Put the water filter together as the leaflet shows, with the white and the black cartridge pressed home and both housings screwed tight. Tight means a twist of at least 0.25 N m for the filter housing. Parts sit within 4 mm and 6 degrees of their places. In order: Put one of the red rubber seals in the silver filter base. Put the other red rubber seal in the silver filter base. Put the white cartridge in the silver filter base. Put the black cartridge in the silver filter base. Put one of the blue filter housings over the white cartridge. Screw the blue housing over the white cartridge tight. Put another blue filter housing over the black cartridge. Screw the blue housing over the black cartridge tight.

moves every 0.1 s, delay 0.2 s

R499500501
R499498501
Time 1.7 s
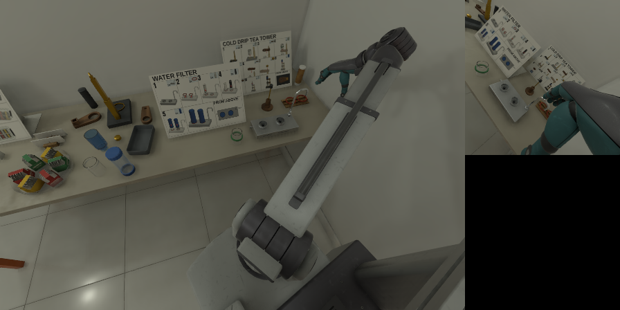C555 R594616404500600500446500584093t515490622i521603619m504605623r487605619l472601598e597574364 E468555

R499493500e500493500
R499486500e499486500
R499479501e501480500
R499474501e501476501
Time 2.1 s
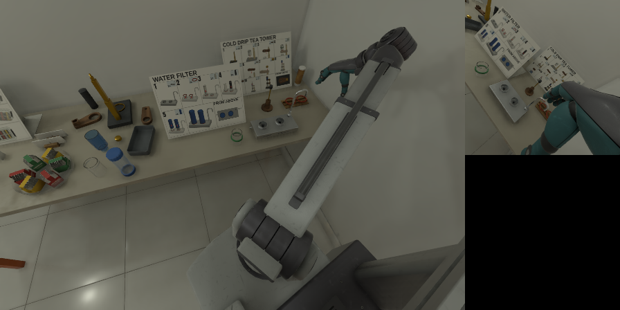C555 R594615404500600500446500584093t515490622i521603619m504605623r487605619l472601598e597574364 E468555

R499474501e501475500
R498476500e500476499
R488493476506500493500
hold
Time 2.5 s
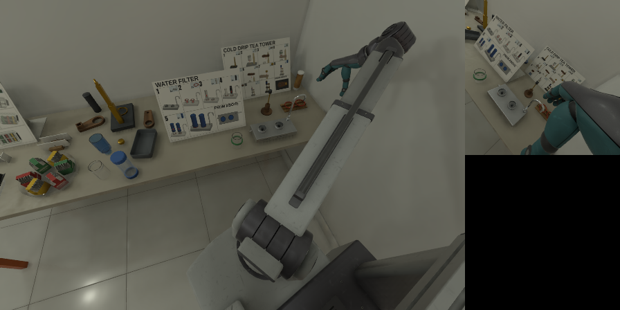C555 R601620425484597481447508584093t515490622i521603619m504605623r488605619l472602598e603576380 E468555

hold
R475519451527496497500
hold
hold
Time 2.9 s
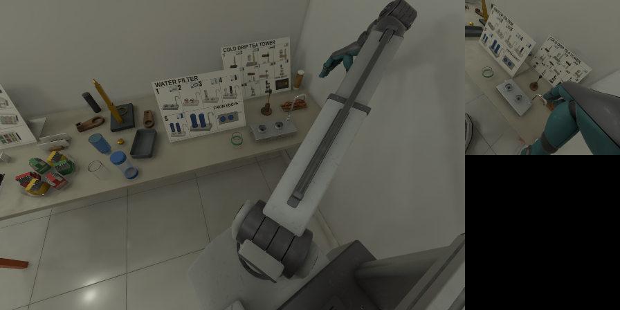C554 R597608419499596474450522584093t515490622i521604619m504605623r487606619l472602598e603562393 E468555

Ri501500500r500495502l500499500
Ri502500500m501500500r500474502l501486506
Ri502500500m502500500r501442487l504458504
Rm502500500r503437464l508441486
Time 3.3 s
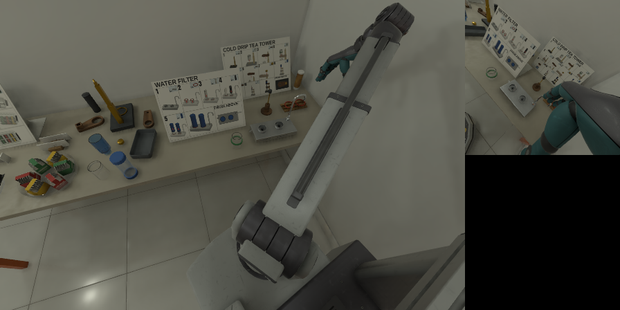C555 R595611405499597475451521584093t515490622i522604619m504605623r487602621l472600599e598567377 E468555

Ri501500500r504457458l509449468
Rr503484475l506475472
Rl503492486
Rr500499497l502499497
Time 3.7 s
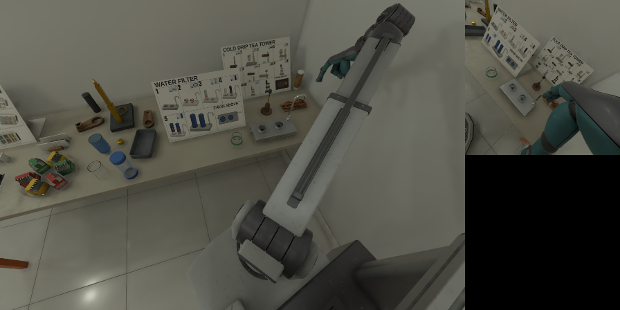C555 R595612405499597475451521585093t515490622i524603619m506605623r491533585l480536582e599567377 E468555

R501516496526496501500r500499497l501499498
R501518497526499501500l501499498
R500520498527504500500r500499498l501499498
R497518498523510499500r500500498l501500498
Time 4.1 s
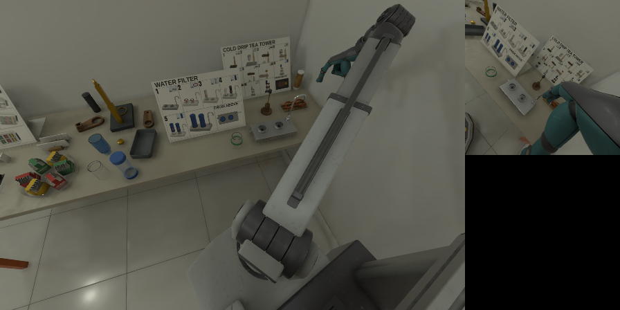C555 R596612405499597475452521585093t515490622i524603619m506605623r491532581l481533574e599567377 E468555

R496514502515514498500
R497516508509515498500l501500499
R497520513505515499500r500500499l501500499
R497525518503516499500
